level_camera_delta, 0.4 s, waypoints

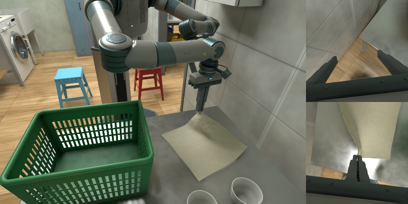R 206 467 629, -2 100 -2, -92 -3 -40, 3. L 266 437 892, 36 91 -21, -50 0 -86, 128. Camera 589, 0 57 82, 100 0 0

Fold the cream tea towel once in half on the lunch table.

R414504466504495496499 L500500500
